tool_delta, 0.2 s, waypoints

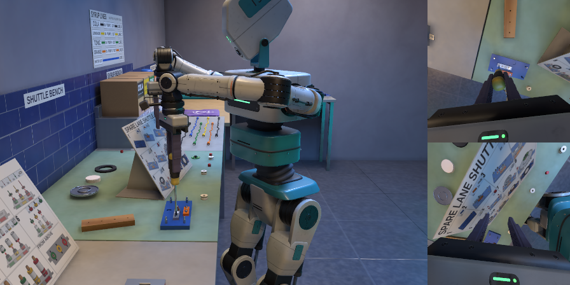R -183 316 1540, 0 100 -1, 96 0 28, 54. L -123 377 1202, 0 100 0, -42 0 91, 29. Base. Camera 565, 0 24 97, 100 1 0

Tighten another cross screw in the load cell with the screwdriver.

R500501500 L499500497500500455471 B500500500
